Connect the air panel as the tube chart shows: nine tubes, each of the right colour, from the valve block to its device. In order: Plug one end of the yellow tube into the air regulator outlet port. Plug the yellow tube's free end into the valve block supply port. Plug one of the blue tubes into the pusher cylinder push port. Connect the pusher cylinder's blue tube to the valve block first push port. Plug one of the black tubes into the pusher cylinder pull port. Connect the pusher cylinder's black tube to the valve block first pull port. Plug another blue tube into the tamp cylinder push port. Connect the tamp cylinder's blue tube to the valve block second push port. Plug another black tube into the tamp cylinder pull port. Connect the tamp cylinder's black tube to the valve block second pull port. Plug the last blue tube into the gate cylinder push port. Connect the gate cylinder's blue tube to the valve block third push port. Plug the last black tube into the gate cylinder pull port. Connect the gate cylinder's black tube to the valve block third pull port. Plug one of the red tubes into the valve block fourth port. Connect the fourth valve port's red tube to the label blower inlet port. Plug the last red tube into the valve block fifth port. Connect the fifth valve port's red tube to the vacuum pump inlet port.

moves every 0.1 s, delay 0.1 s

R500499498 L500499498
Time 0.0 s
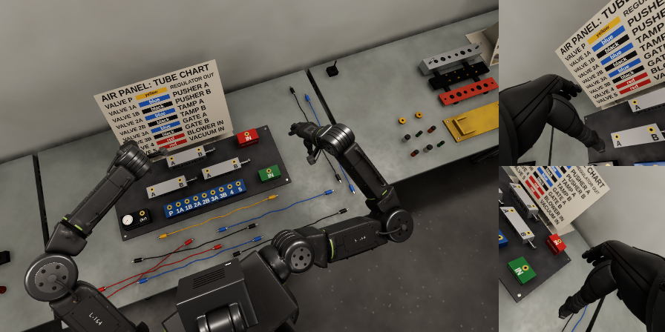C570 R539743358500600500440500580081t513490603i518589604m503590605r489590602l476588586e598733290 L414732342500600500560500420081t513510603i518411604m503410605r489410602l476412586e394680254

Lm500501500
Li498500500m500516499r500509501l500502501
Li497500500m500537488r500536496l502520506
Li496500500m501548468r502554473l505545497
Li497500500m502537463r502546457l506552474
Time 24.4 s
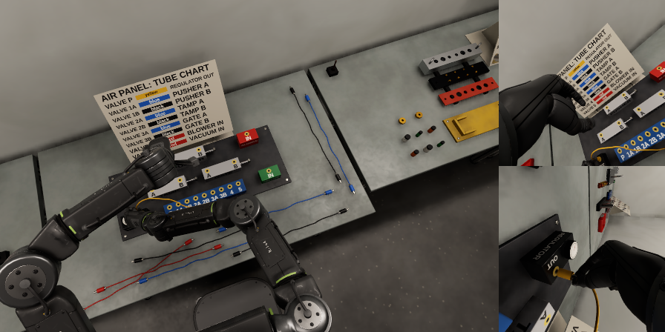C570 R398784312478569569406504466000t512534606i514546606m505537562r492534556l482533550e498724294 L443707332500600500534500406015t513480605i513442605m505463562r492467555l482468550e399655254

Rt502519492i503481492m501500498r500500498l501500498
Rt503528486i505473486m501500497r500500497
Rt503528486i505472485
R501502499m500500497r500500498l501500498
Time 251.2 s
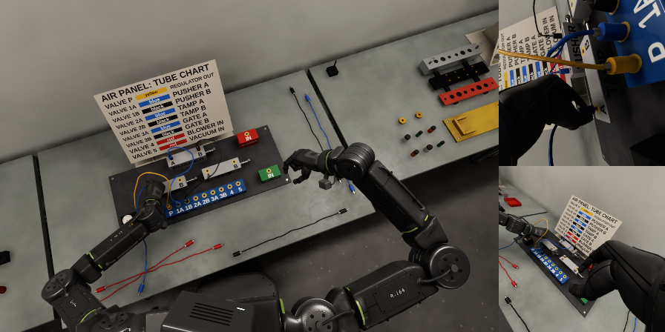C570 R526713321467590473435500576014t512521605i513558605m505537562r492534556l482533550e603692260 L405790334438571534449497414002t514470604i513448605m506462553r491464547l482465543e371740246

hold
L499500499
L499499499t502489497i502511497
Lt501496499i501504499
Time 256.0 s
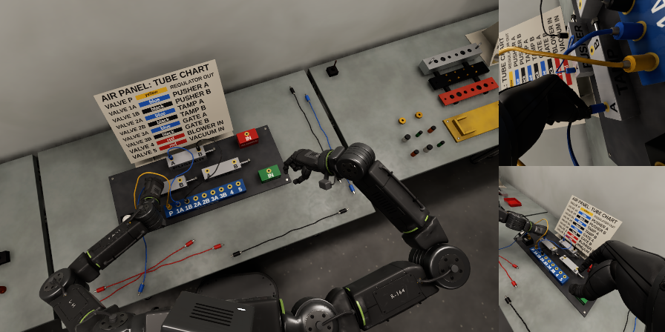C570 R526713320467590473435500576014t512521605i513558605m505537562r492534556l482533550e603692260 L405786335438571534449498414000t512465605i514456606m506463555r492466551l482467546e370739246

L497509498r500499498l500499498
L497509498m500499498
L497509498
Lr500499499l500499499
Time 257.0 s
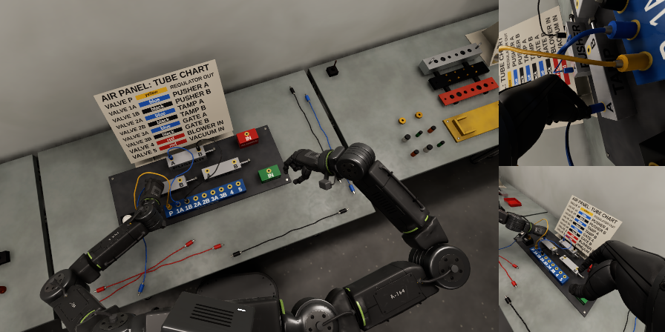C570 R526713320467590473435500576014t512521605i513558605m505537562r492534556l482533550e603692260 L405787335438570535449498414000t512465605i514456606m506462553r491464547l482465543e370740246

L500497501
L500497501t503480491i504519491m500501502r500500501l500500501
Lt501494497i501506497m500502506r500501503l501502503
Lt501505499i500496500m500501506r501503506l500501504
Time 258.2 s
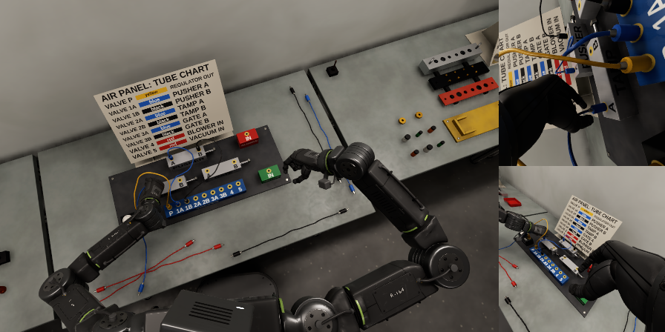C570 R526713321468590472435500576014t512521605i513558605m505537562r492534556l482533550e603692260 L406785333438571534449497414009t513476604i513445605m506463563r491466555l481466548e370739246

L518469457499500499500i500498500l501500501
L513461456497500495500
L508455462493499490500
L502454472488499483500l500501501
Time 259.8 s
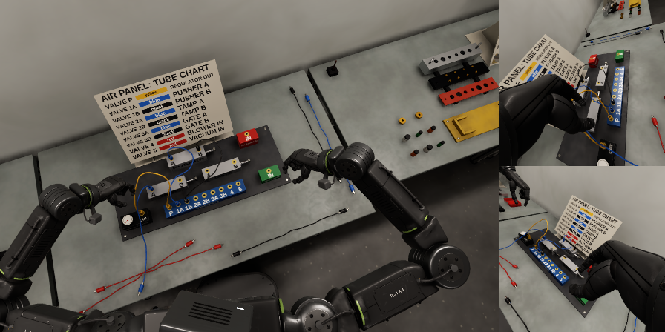C570 R526713321468590472435500576014t512521605i513558605m505537562r492534556l482533550e603692260 L407729310527595482450498413014t512479605i513442605m506463563r491466556l482467550e352706233

L495483500496500489500
hold
hold
hold
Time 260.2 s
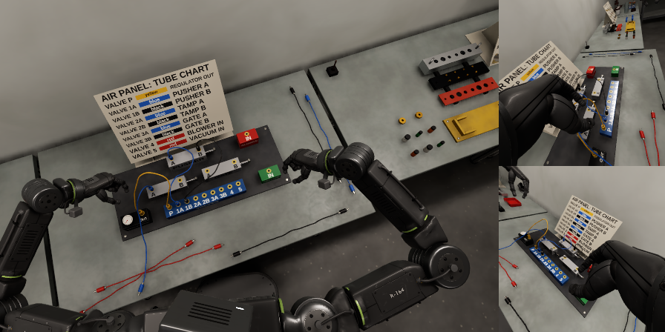C570 R526713321468590472435500576014t512521605i513558605m505537562r492534556l482533550e603692260 L406725310536591479450500413014t512479605i513442605m506463563r491466556l482467550e352706233

B500500501
B496499510
B490499527
B483497546
B479496558
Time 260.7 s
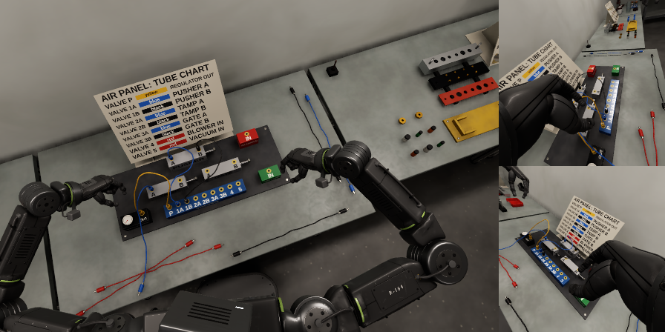C570 R521714321469590471431500573014t512521605i513558605m505537562r492534556l482533550e600692265 L402725305537591480454500411014t512479605i513442605m506463563r491466556l482467550e351705220

B476496562
B478497559
B482497548
B489498531
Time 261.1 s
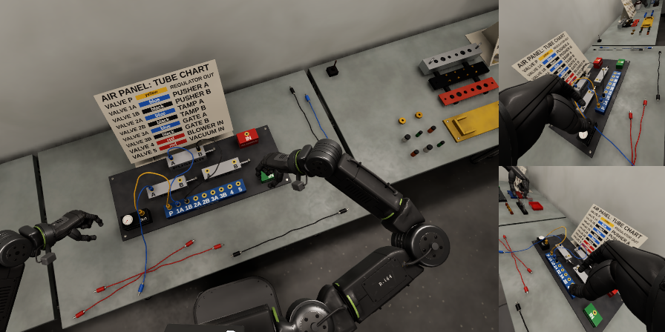C570 R506713316474591467421500562014t512521605i513558605m505537562r492534556l482533550e594692273 L390724282540591487468500405014t512479605i513442605m506463563r491466556l482467550e353705196

hold
hold
hold
hold
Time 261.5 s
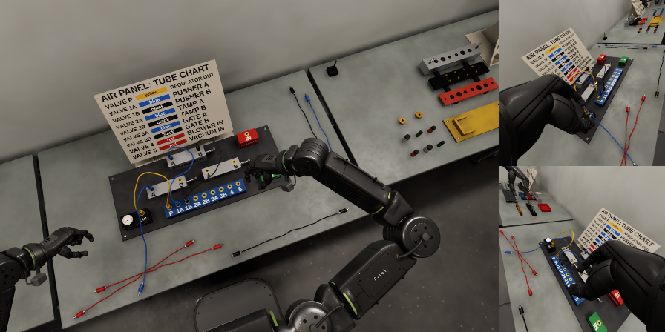C570 R501714316476590465418500557014t512521605i513558605m505537562r492534556l482533550e590692277 L387725276541591489473500404014t512479605i513442605m506463563r491466556l482467550e354706187

hold
R491507490
R480517485
R467528479500499501500
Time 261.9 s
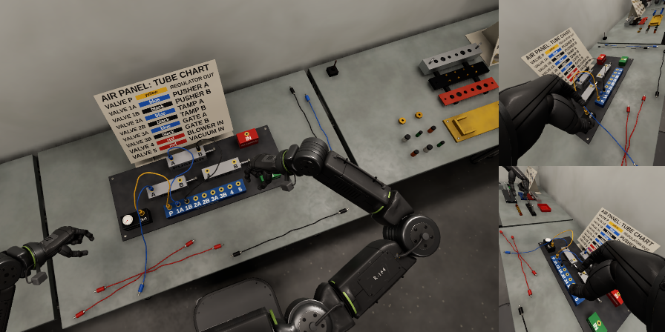C570 R500714314475591465418500558014t512521605i513558605m505537562r492534556l482533550e590692277 L387725275540591489473500404014t512479605i513442605m506463563r491466556l482467550e354706187

R458533476499498502500
R454535472498497502500
R451537470497496503500
R451537470496495503500
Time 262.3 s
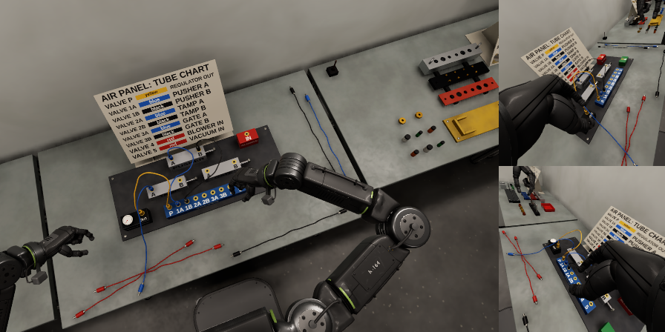C570 R488724308475590464417500556014t512521605i513558605m505537562r492534556l482533550e586694281 L387725276540591489473500404014t512479605i513442605m506463563r491466556l482467550e354706187

R451538470496495504500e466516528
R451538471495495504500e462516528
R450538471495494504500
R450539471495494504500
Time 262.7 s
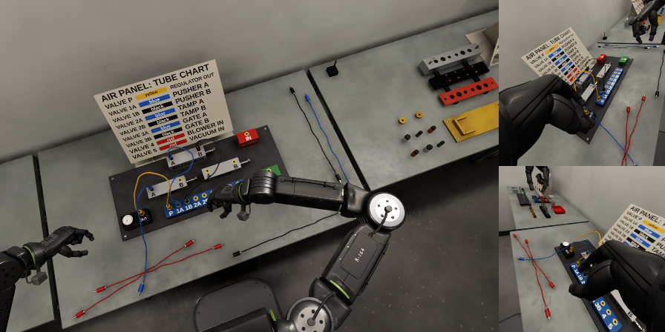C570 R469738298474587457414499550014t512521605i513558605m505537562r492534556l482533550e573701293 L387725275540591489473500404014t512479605i513442605m506463563r491466556l482467550e354706187

R450539470495494504500
R451539470495494504500
R451539471495494504500
R451538471495494504500
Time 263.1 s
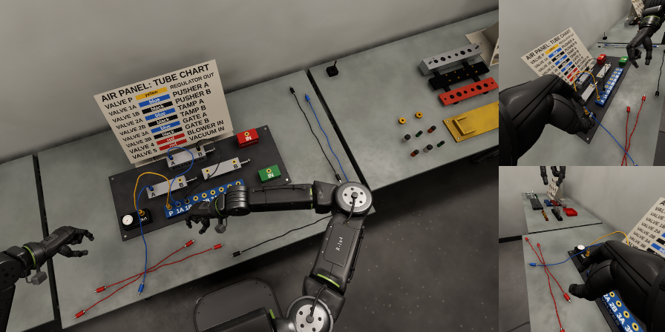C570 R452751288475583450410499544014t512521605i513558605m505537562r492534556l482533550e557711300 L387725275540591489473500404014t512479605i513442605m506463563r491466556l482467550e354706187

R451539471495495504500e447532506
R451539471495495503500e446531502
R450539471495495503500e445530498
R450539471495495503500
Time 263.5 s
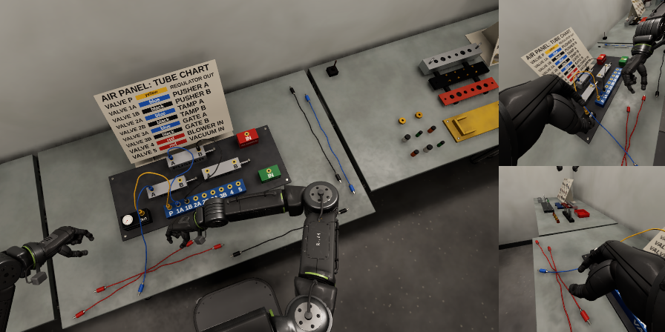C570 R435764279476578443407498537014t512521605i513558605m505537562r492534556l482533550e539721301 L387725275540591489473500404014t512479605i513442605m506463563r491466556l482467550e354706187

R450538472496495503500
R451539472496495503500
R453539472496495503500
R457538474496496502500
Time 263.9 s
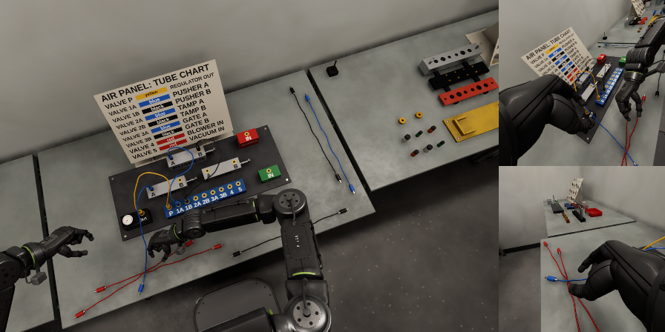C570 R418777269478574437405498531014t512521605i513558605m505537562r492534556l482533550e521732296 L387725275540591489473500404014t512479605i513442605m506463563r491466556l482467550e354705187

R462537476497497502500
R471536480498498501500
R481533484499499501500
R491523490
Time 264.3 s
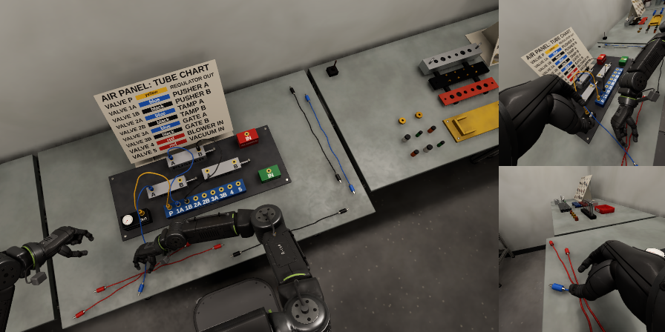C570 R406789261479571433404497527014t512521605i513558605m505537562r492534556l482533550e509741287 L387725275540591489473500404014t512479605i513442605m506463563r491466556l482467550e354706187

R497512495
hold
hold
hold
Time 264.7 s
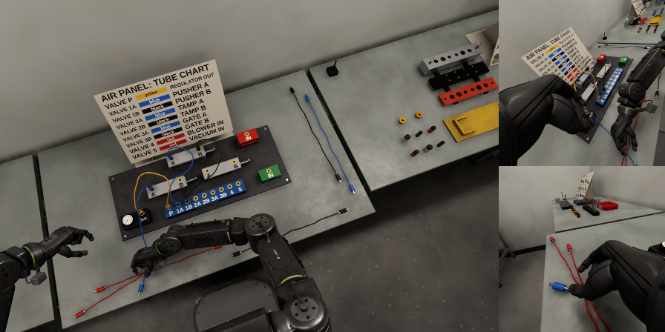C570 R404794260479571433404497527014t512521605i513558605m505537562r492534556l482533550e507743285 L387725275540591489473500404014t512479605i513442605m506463563r491466556l482467550e354706187

hold
hold
R501500500
R502500501
hold
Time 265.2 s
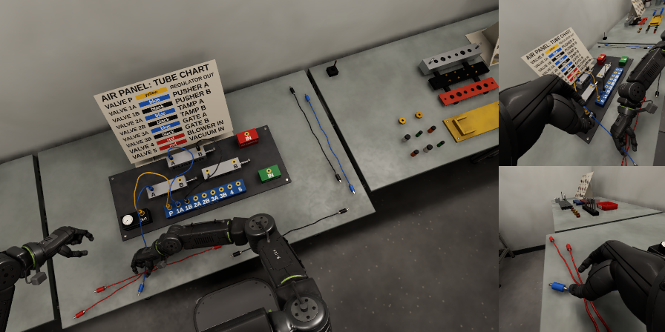C570 R404794260479571433404497527014t512521605i513558605m505537562r492534556l482533550e507743285 L387725275541591489473500404014t512479605i513442605m506463563r491466556l482467550e354706187

hold
R501499500
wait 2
R498504488t500502500i500499500e494500498
R496509477t500501500
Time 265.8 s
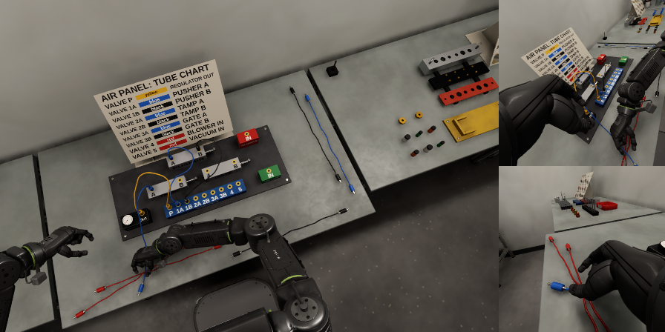C570 R404794260479571433404497527014t512521605i513558605m505537562r492534556l482533550e507743285 L387725275541591489473500404014t512479605i513442605m506463563r491466556l482467550e354706187

R494515470
R494518471
R496520477
R498521485
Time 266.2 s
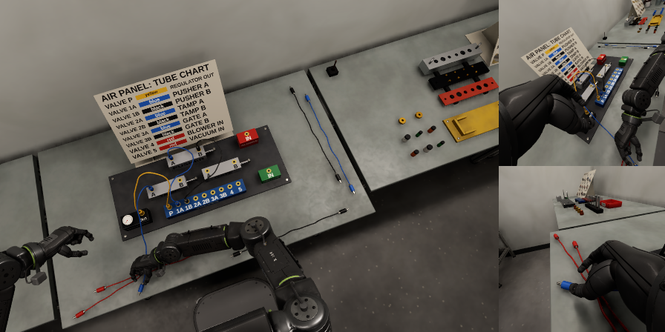C570 R402798253479571433404497527012t513522605i513557605m505537562r492534556l482533550e504745282 L387725275541591489473500404014t512479605i513442605m506463563r491466556l482467550e354706187

R500519492e496515480
R501516497e498514482
hold
hold
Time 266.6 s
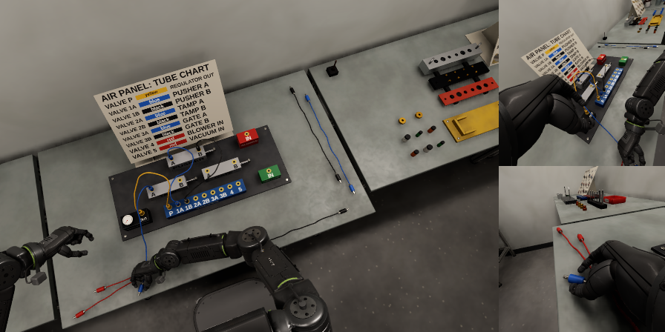C570 R401805249479571433404497527012t513522605i513557605m505537562r492534556l482533550e502750276 L387725275541591489473500404014t512479605i513442605m506463563r491466556l482467550e354706187

Rt499500500
Rt499502500i500497500
Rt498505500i500495500
Ri500495500
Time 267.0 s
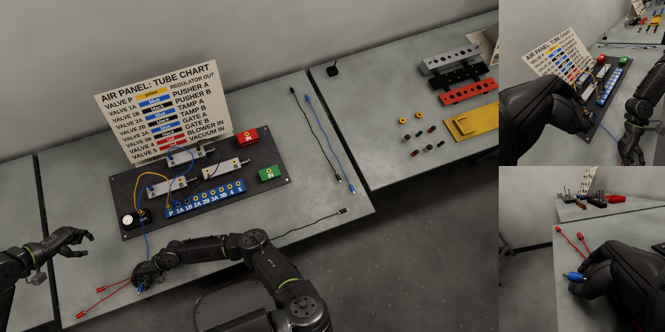C570 R401806249479571433404497527011t515522605i513556605m505537562r492534556l483533550e502750275 L387725275541591489473500404014t512479605i513442605m506463563r491466556l482467550e354706187

Rt498505500i501494500
Rt498505500i501494500
Rt498505500i501494500
Rt498505499i500495499
